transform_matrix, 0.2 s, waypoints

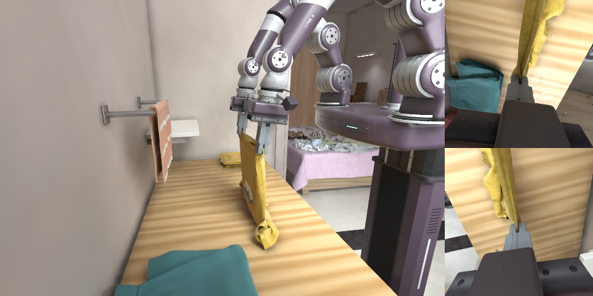R 448 -123 1040, 14 2 -99, 99 0 14, 3. L 447 119 1040, 15 -3 -99, -99 0 -15, 3. Base. Camera 636 711 1212, -13 -96 -26, -99 15 -3
right matrix: -0.003 0.991 0.135 0.448 1.000 0.000 0.024 -0.123 0.024 0.135 -0.991 1.040; gripper: 0.003
left matrix: 0.000 -0.989 0.146 0.447 -1.000 -0.004 -0.029 0.119 0.030 -0.146 -0.989 1.040; gripper: 0.003
base: 0.000 0.000 0.000

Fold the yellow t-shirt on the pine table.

right matrix: -0.003 0.988 0.151 0.435 0.999 -0.002 0.033 -0.123 0.033 0.152 -0.988 1.066; gripper: 0.000
left matrix: -0.001 -0.987 0.160 0.434 -0.999 -0.005 -0.035 0.119 0.036 -0.160 -0.987 1.067; gripper: 0.002
